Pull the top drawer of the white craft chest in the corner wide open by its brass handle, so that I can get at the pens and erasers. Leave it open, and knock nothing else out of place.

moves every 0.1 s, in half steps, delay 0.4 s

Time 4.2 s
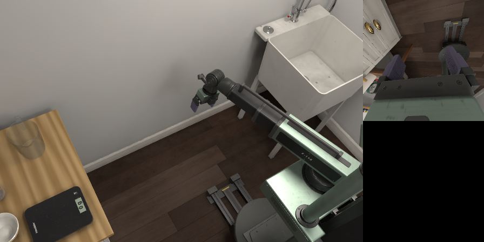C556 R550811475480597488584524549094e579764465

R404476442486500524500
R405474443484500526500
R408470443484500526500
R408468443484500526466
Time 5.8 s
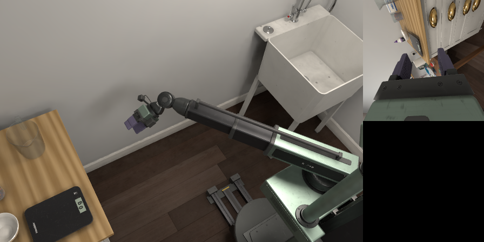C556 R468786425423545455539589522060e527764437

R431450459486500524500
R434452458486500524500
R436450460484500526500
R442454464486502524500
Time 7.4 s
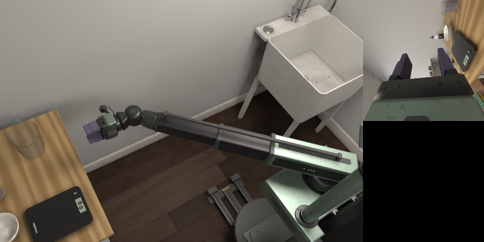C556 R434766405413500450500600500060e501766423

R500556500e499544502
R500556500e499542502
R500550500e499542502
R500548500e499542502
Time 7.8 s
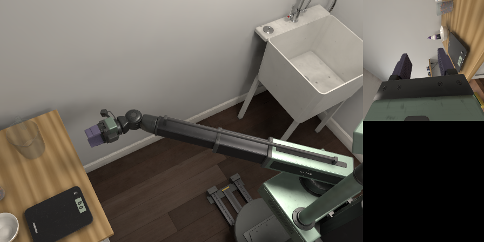C556 R434774405413500450500600500060e501772423

R500548500e499544502
R500550500e499542502
R500550500e499544502
R500550500e499542502
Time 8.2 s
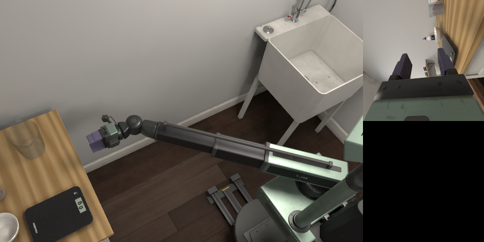C556 R434786405413502450502600501060e501785423

R500550500e499544502
R500550500e500542500
R498550499e499542502
R498550499e499542502
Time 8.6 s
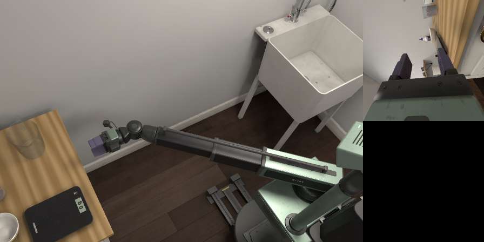C556 R434796405413502450502600501060e501795423

R500550500e500542500
R500550500e500544500
R500550500e500544500
R500548500e500544500
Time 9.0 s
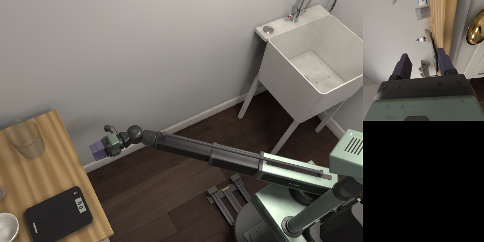C556 R434805405413502450502600501060e501802423

R500546500e500542500
R500548500e500542500
R500550500e500542500
R500550500e500542500
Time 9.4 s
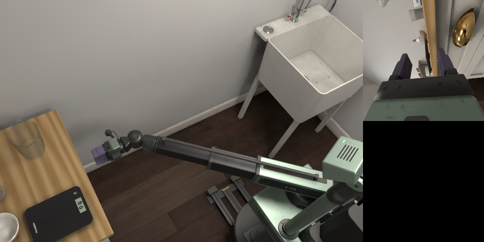C556 R434815405413502450502600501060e501812423

R500550500e500544500
R500548500e500544500
R500548500e500542500
R500548500e500542500
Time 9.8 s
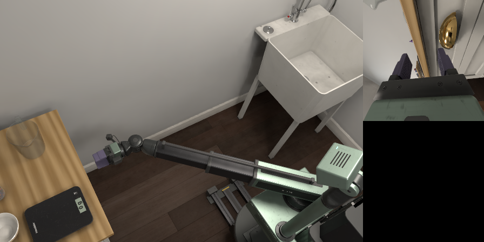C556 R434826405413502450502600501060e501825423

R500544500e500542500
R500536500e500542500
R500526500e500530500
R500514500e500516500
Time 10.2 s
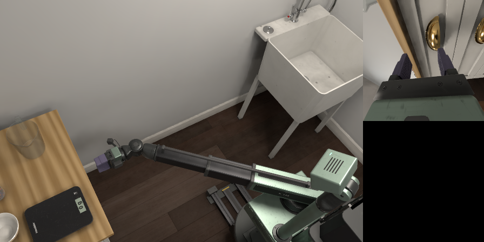C556 R434836405413502450501600501060e501835423

R500506500e500506500
R500502500
hold
hold
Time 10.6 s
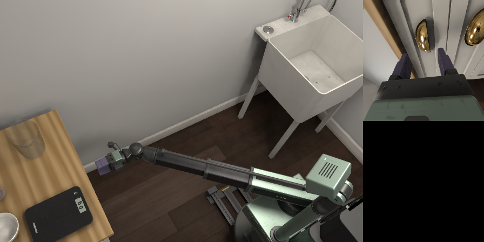C556 R434841405413500450500600500060e501841423

R482498490499500502500
R461496480
R448494473498500503500
R446494472498500503500
R452496474
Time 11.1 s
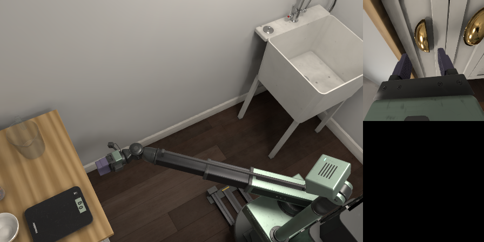C556 R434842405413500450500600500060e499842422

R462498478499500502460
R474500484500500500460
R486500492500500500460
R495500497
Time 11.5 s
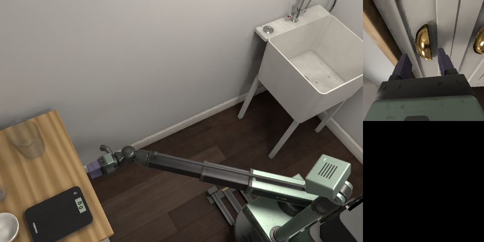C556 R424841399413498450498600499060e490842419

R498500499
R500500500500500500460
R500500500500500500465
hold
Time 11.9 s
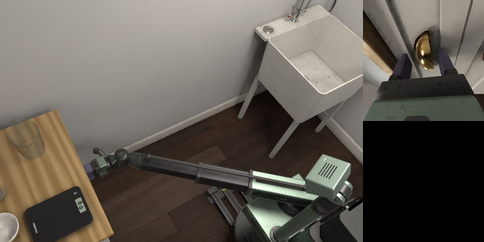C556 R417840396413497450498600498056e484842416

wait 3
R505500503
R511500508
R524500514
R540500523
R561500535
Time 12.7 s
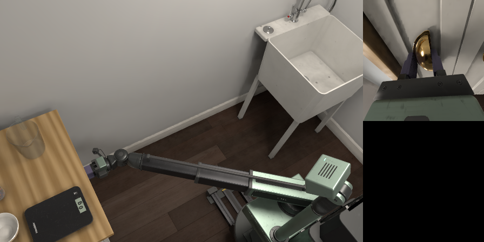C556 R417841396413498450498600499034e484842416

R578500545
R586500551
R590500553
R595500557
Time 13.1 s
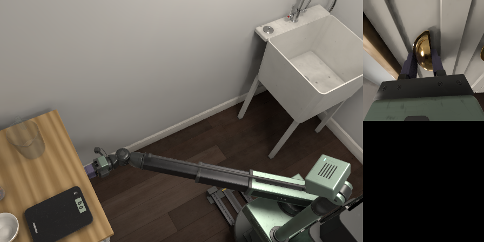C556 R420841397413498450498600499034e487842417

R598500559
R598500559
R596500558
R596500558
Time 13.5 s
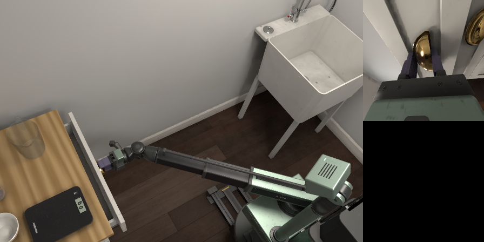C556 R438841408414497450498600499034e505842426

R596500558
R596500558
R596500558
R595500557
